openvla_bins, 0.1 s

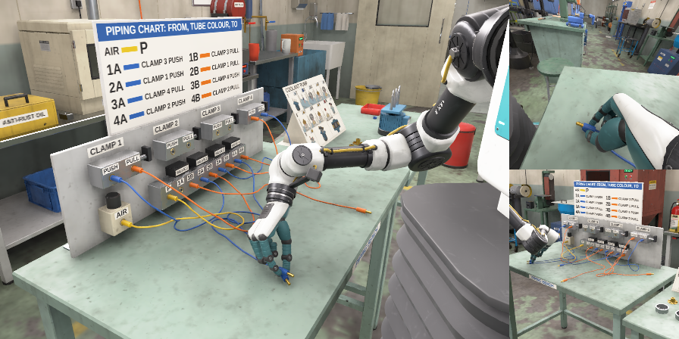R 55 206 822, 28 96 0, -79 23 -58, 1, tips 15 35 124, 16 57 125, 7 44 71, -10 40 63, -21 39 57. Base. Camera 528, 1 -92 -38

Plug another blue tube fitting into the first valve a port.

128 128 128 128 128 128 0 128 128 128 128 128 128 128 128 127 128 128 128 128 128 127 128 128 128
